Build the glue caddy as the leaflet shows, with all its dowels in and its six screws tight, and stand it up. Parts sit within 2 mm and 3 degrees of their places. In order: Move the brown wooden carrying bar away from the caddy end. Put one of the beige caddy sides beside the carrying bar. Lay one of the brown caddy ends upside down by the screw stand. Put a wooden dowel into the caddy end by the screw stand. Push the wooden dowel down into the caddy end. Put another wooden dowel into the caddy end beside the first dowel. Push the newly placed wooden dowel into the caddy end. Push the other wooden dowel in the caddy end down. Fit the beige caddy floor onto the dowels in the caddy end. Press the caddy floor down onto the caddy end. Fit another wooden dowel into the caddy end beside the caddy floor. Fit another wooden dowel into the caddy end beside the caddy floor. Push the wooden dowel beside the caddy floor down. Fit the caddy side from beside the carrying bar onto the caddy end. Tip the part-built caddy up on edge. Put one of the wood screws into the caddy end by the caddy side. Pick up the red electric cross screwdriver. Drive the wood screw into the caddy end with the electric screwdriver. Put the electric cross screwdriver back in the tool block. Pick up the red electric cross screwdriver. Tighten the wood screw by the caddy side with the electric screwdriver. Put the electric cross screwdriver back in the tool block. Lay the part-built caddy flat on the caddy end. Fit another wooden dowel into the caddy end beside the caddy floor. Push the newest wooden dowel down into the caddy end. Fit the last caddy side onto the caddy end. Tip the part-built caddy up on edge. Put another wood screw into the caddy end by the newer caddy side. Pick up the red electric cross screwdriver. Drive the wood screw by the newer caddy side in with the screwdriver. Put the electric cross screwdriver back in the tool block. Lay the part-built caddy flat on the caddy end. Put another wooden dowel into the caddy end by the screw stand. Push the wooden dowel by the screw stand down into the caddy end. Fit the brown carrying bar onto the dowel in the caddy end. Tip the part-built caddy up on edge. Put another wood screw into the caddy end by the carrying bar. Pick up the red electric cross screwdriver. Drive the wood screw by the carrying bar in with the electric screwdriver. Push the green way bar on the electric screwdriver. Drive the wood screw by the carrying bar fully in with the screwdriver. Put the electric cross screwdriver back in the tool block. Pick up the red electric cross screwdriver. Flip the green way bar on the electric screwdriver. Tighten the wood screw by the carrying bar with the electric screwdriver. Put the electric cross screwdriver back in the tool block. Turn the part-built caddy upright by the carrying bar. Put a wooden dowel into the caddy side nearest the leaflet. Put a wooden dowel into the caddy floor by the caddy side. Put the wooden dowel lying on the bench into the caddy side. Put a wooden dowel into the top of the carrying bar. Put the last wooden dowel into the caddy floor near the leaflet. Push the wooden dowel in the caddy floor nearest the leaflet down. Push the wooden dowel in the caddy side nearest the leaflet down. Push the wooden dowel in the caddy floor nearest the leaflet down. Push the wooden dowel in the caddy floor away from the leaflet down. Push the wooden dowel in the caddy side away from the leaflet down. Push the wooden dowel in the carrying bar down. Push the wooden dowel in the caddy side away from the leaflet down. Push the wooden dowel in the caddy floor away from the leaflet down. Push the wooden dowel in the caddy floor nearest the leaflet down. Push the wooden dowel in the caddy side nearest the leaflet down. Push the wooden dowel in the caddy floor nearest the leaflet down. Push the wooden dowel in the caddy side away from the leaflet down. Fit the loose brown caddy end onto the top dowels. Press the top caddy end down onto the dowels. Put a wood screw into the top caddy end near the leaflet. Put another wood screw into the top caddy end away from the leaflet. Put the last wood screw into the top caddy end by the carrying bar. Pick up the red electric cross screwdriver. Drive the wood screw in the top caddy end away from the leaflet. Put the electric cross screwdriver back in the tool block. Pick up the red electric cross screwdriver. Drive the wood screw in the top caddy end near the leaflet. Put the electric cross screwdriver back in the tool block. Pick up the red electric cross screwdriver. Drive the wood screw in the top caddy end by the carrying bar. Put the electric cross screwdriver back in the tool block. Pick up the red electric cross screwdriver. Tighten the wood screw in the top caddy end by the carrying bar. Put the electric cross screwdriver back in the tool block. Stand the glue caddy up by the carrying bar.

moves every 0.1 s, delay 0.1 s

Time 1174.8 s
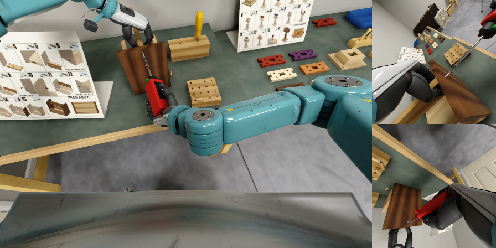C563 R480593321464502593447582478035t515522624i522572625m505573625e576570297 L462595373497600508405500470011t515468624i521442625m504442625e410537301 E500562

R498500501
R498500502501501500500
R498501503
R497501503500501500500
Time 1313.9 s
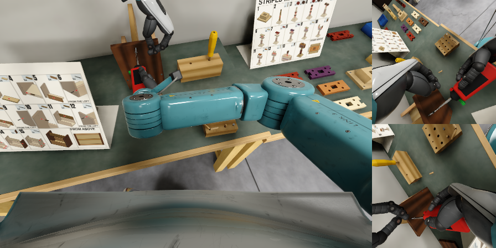C563 R477589334463501593520598507023t512521624i521549618m504571624e555570297 L480579349454588489414453479000t514443616i521455620m504449622e429518304 E500562

hold
hold
R499503507t508546480i499495498 L496500503501499498500t501525508i502483506m500489504
R500503505t508544482i499497499m501486496 L492497503502498496500t501523508i501485506m500491504
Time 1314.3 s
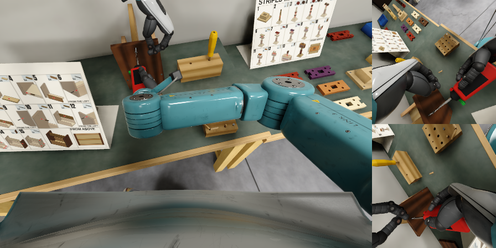C563 R477589334463501593520598507024t512521624i521549618m504571624e555570297 L480579349455589490414454478000t514443616i521455620m504449622e428518304 E500562

R500502501t507542483 L486494504503497494500t501529508i501480506m500486504
R502501497497501499500 L483492504505496492500t501523508i501485506m500491504
R505503494496501504500t508540485i500498499m501487496 L482490504505495491500t501529509i502479506m500486504
R509505493495502509500 L483490503505495490500t501524509i501483506m500491504
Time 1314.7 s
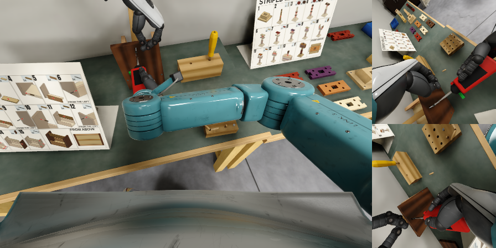C562 R469590337462502592518598505024t512523624i520550619m504573625e548571302 L464576355466594493411465469000t514444616i521456619m504448622e409518303 E500562

R511503496495502513500t507537486m501484495 L484491503505495491500t501529509i502478506m500485504
R512504499495502514500 L483492504505495491500t501524509i501483507m500491504
R512504500496502515500 L482492504505496491500t501530509i502478507m500486504
R511504500496502516500 L482492503505496491500t501525509i501483507m500491504e476502485
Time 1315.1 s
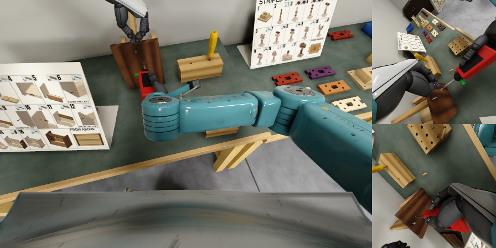C563 R483591331466502594501600499024t512523624i521551619m504574625e563575295 L468572352477597498410478463000t514444616i521455619m504447622e408519295 E500562

R510505499496502516500t506535487m501484496 L483491502505495491500t501530509i502477507m500486504
R510505499496502515500 L483491502505495491500t501525509i501483506m500491504
R510505500496502515500 L485493502505496493500t501530509i502478506m500486504
R509504500496502516500 L488494502504497495500t501525509i501483507m500492504
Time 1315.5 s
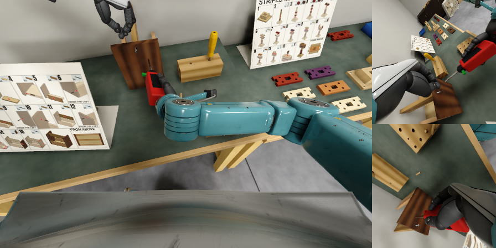C563 R488594331469499595475597493024t512523624i521551619m504574625e575581290 L460569353491599505411495455000t514444616i521455619m504446621e396521287 E500562

R509504499496503515500 L492496502502498496500t501531509i502477507m500486504
R507504499496504514500 L495498500501499497500t501536509i500472507m500481504
R503504500495505514500 L497499500t501541509i501468507m500480504
R501504500494506514500 Li501468507m500483503
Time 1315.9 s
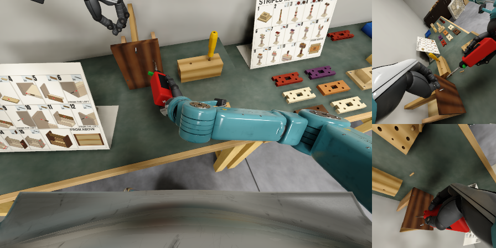C563 R491596331475499597454588489024t512523624i521551619m504574625e580586285 L458567354496600508411500454017t513466622i521437624m503431625e394522285 E500562

R501503500494507513500 Li500486501m501491500
R501502501495508513500
R499500501495508513500
R499500501494508513500
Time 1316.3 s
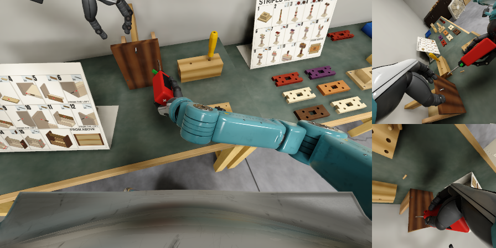C563 R491597332486503599436576488024t512523624i521551619m504574625e579590280 L458567354496600508411500454047t515484624i521423625m504423625e394522285 E500562

R500500501494508513500
R500501501495507512500
R500501501495507512500
R501500502494508513500
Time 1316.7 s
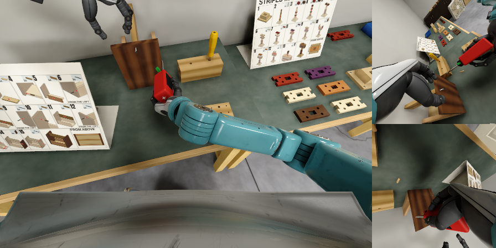C563 R492598332495509599424564490024t512523624i521551619m504574625e578593277 L458567354496600508411500454047t515485624i521423625m504422625e394522285 E500562

R501499503494508513500
R500499503494508513500
R501499504495508513500
R501498504495507513500
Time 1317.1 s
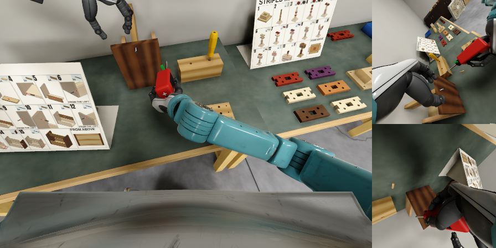C563 R493598334505519598411545496024t512523624i521551619m504574625e575597272 L458567354496600508411500454047t515485624i521423625m504422625e394522285 E500562

R502497504495507513500
R502496504494508513500
R501496505494508511500
R500493506493509510500
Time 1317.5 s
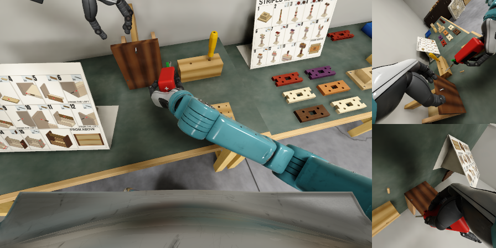C563 R493597335511528595404529503024t513523624i521551619m504574625e574599269 L458567354496600508411500454047t515485624i521423625m504422625e394522285 E500562

R498491508492510509500
R496490509491510508500
R496489510490510507500
R497489511490511506500
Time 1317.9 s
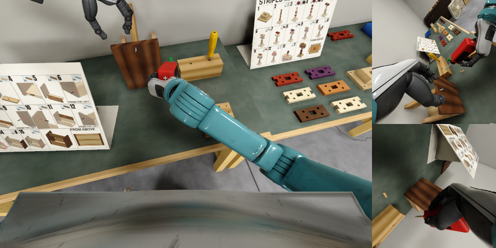C563 R493594339522543587403517516024t513523624i521551619m504574625e563599270 L458567354496600508411500454047t515485624i521423625m504422625e394522285 E500562

R498489512491511506500e480491513
R498490513491510507500e486487518
R499490514490510507500e490484521
R500489514490511507500t505534487i499495497e491481521
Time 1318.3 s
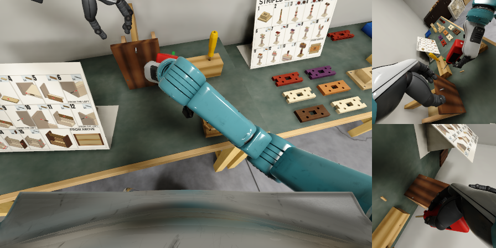C563 R493591344529556578404511527024t513523624i521551619m504574625e558596275 L458567354496600508411500454047t515485624i521423625m504422625e394522285 E500562

R501489515490511507500e493481520
R502490516491510507500e495480520
R502491517491510507500e496480519
R503491518490510507500e496478519
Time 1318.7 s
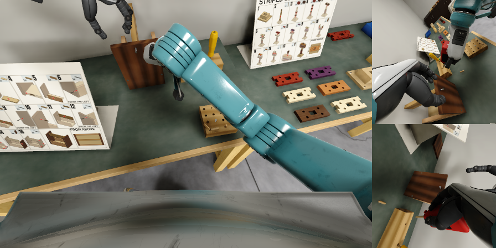C563 R493587350534570563409507541024t512523624i520551619m504574625e554587284 L458567354496600508411500454047t515485624i521423625m504422625e394522285 E500562

R503490518490510507500e496477518
R503491517491510506500e497477517
R504492517491511506500e498477516
R506492518491510507500e500477515
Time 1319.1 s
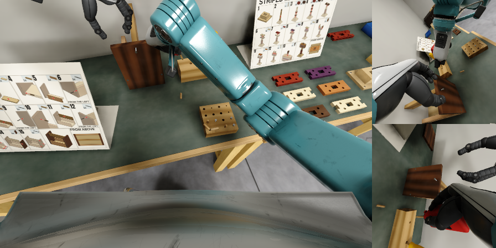C563 R495584358535583544417506556024t512523624i520551619m504574625e553575293 L458567354496600508411500454047t515485624i521423625m504422625e394522285 E500562

R506492516492508506500e502479513
R506494513494507505500e504482511
R504496509496505503500e504486508
R502497506497503502500e503490505
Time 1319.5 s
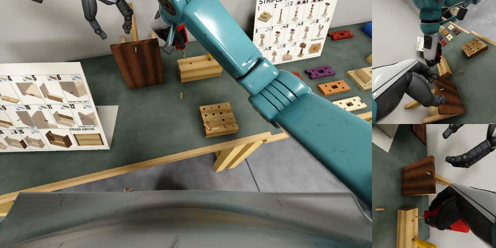C563 R497582363533589532423505563024t512523624i520551619m504574625e553569297 L458567354496600508411500454047t515485624i521423625m504422625e394522285 E500562

R501498503e502495503
Re501499501
hold
hold
hold
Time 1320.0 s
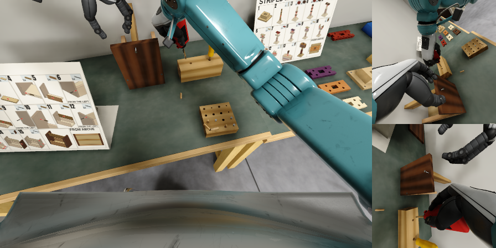C562 R487582369532590531422506563024t512523624i520551619m504574625e545566305 L448567358495600507412500452047t515485624i521423625m504422625e385522288 E500562

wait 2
R501498499 L501500499
hold
L500499499
Rt504534488i500494497
hold
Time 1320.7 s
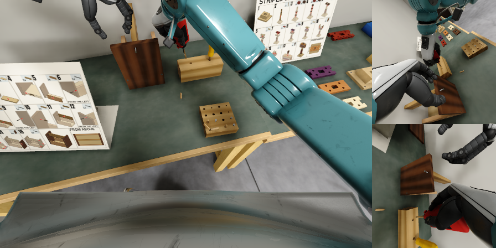C563 R498581364532590530424506564024t512523624i520551619m504574625e554566298 L458567353496600508411500454047t515485624i521423625m504422625e394522285 E500562

R501499500500501500500 L502500500 B500500501
R505499499 L505500500500501500500 B501500504
R509499498500502500500 L508500501500502500500 B502499509
R512500497500503500500 L512500501500503500500 B503499513
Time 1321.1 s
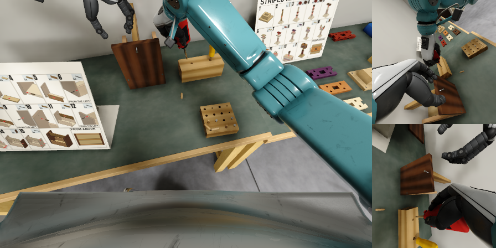C562 R489581369532590530423506564024t512523624i521551619m504574625e546567305 L449567358495600508412500452047t515485624i521423625m504422625e386522288 E500562

R515499496500503500500 L515500501500503500500e508496507 B504499516
R518499496500504499500 L517500501500504500500 B505499518
R518499496500504499500 L517500501500504500500 B505499519
R518499496500504500500 L517500500500503500500 B504499519
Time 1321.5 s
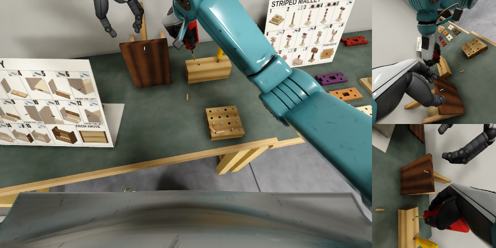C562 R499581364535590528428506569024t512523624i521551619m504574625e553569300 L458567356496600508409499459047t515485624i521423625m504422625e391521291 E500562

R516499495500504500500 L515500499500503499500 B504499517
R513499495500503500500 L513500499500503499500 B503499514
R509499497500502500500 L510500500500502500500 B503500510
R506499498 L505500500 B502500506
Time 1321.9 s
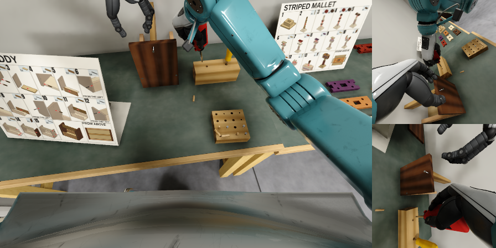C562 R510576362535590526431506573024t512523624i521551619m504574625e561566299 L469561356497600508407500463047t515485624i521423625m504422625e399516293 E500562

hold
hold
L501499500500501500500
L500500500
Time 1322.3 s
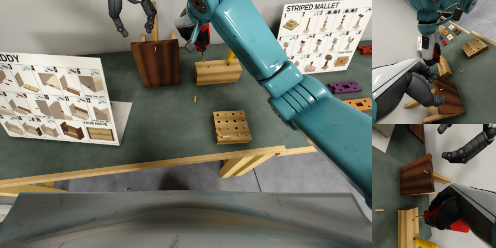C561 R507579361536590526433506574024t512523624i521551619m504574625e558570297 L466565355497600508407500465047t515485624i521423625m504422625e395519294 E500562

hold
hold
hold
R502499502499501501500
R503498506497503502500e503492504
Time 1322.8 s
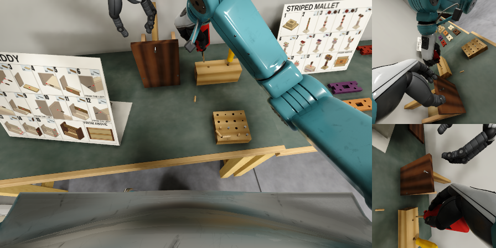C561 R507580361536590525433506574024t512523624i521551619m504574625e558570297 L466565355497600508406500465047t515485624i521423625m504422625e395519294 E500562

R505498510496505503500e505486507
R507497513495507504500e506483508
R508499514494507504500e505484508
R508499515494507505500e501486506
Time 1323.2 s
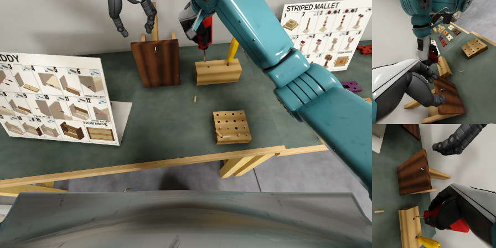C561 R510579365533593516439508579024t512523624i521551619m504574625e559565300 L466565355497600508406500465047t515485624i521423625m504422625e395519294 E500562

R508500515494507505500
R509500514494507505500
R510501514494507504500
R511501515494507504500
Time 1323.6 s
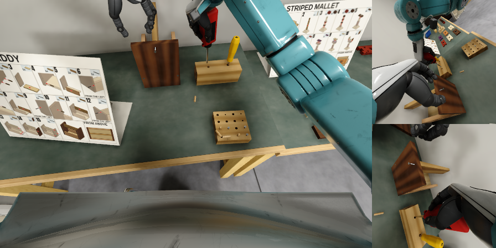C561 R514580372526596502448512584024t512523624i521551619m504574625e558559302 L466565355497600508406500465047t515485624i521423625m504422625e395519294 E500562

R509502514494507504500
R508501514495506504500
R508503513496506504500
R507505511496505503500
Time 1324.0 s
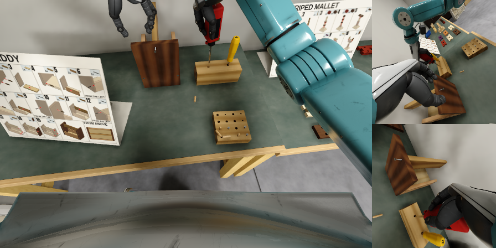C561 R518582377520598492455516588024t512523624i521551619m504574625e556554304 L466565355497600508406500465047t515485624i521423625m504422625e395519294 E500562

R503506507498503502500
R501505504
R500504503
R500502502
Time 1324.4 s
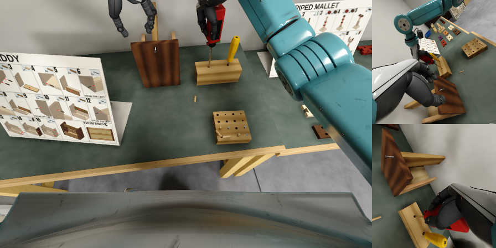C561 R518584380517598489457517589024t512523624i521551619m504574625e555553304 L466565355497600508406500465047t515485624i521423625m504422625e395519294 E500562

hold
R499500500
hold
R500499500
R500499500t503532489
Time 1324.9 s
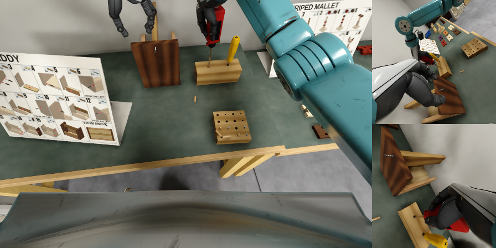C561 R518585380517598489457517589024t512523624i521551619m504574625e554553304 L466565355497600508406500465047t515485624i521423625m504422625e395519294 E500562

R500501500t503529491i500496498m500485496
R500504500t502527492i500498499m500486496
R500506500t502525492
R500506500t502524493i500499500m501487497
R500506500t501523493
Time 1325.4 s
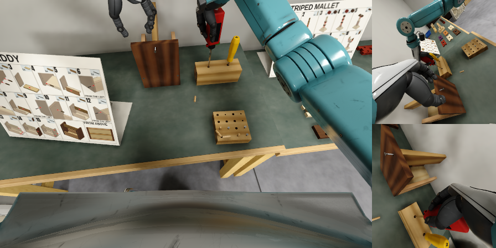C561 R518587380517598489457517589024t512523624i521550619m503574625e554554304 L466565355497600508406500465047t515485624i521423625m504422625e395519294 E500562

R501507500i500500499
R501508500t501522494
R500509500
R499511500
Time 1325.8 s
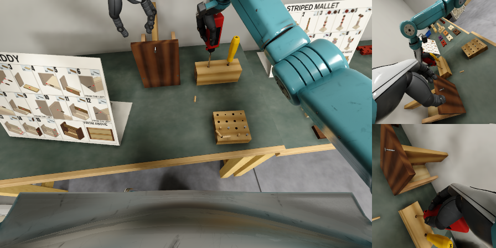C561 R518590380517598489457517589024t513523624i521551619m504574625e555555303 L466565355497600508406500465047t515485624i521423625m504422625e395519294 E500562

R499512499
R500513500i500500501m501488497
R501513501
R500512500
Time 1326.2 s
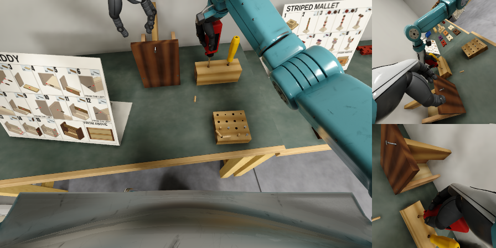C561 R518596380517598489457517589024t513523624i521551619m504574625e554558302 L466565355497600508406500465047t515485624i521423625m504422625e395519294 E500562

R500511500
R500509500t500522494
R499506500
R499504500
